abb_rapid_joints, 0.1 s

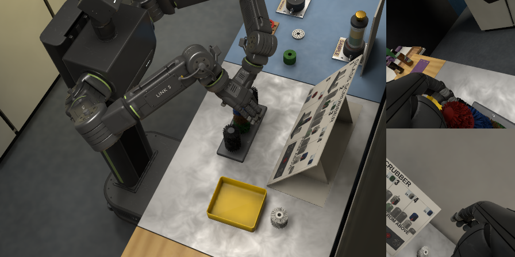R joints 135 33 -104 87 97 -81 52, 554 -131 435, 0 0 -100, 100 0 0, 81, tips 13 -10 103, 18 89 104, 3 90 105, -11 90 102, -24 88 86. L joints 105 34 -100 93 134 -68 -62, 463 41 222, 0 0 -100, 40 92 0, 34, tips 12 -14 104, 20 -61 105, 6 -62 105, -9 -34 48, -18 -34 43. Torso joints 740. Base. Camera 889 -799 1555, -32 43 -84, 90 42 -13
T_ROB_R: MoveAbsJ [134.6,33.0,-103.5,86.7,96.9,-81.1,52.4], vmax, fine, tool0;
T_ROB_R: g_MoveTo 80.6;
T_ROB_R: Set_thumb [12.5,-10.4,103.3];
T_ROB_R: Set_index [17.8,89.0,104.3];
T_ROB_R: Set_middle [3.3,89.6,105.3];
T_ROB_R: Set_ring [-10.6,89.9,102.2];
T_ROB_R: Set_little [-23.7,87.8,85.8];
T_ROB_L: MoveAbsJ [105.2,33.8,-100.3,93.5,134.5,-68.0,-62.4], vmax, fine, tool0;
T_ROB_L: g_MoveTo 34.2;
T_ROB_L: Set_thumb [12.2,-14.5,104.3];
T_ROB_L: Set_index [20.3,-61.0,105.2];
T_ROB_L: Set_middle [5.7,-61.7,105.5];
T_ROB_L: Set_ring [-8.6,-34.5,48.2];
T_ROB_L: Set_little [-17.8,-33.9,43.4];
Set_torso [740.3];
Set_base [0.0,0.0,0.0];

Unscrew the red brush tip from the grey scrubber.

T_ROB_R: MoveAbsJ [134.5,32.9,-103.5,86.6,96.9,-81.1,52.4], vmax, fine, tool0;
T_ROB_L: MoveAbsJ [109.7,38.2,-105.0,101.9,128.9,-55.0,-43.5], vmax, fine, tool0;
T_ROB_L: g_MoveTo 19.4;
T_ROB_L: Set_thumb [14.2,-36.5,99.3];
T_ROB_L: Set_index [18.2,-50.0,103.2];
T_ROB_L: Set_middle [4.7,-48.7,101.5];
T_ROB_L: Set_ring [-8.8,-34.6,48.1];
T_ROB_L: Set_little [-17.8,-34.8,42.5];
Set_base [0.1,0.1,0.0];
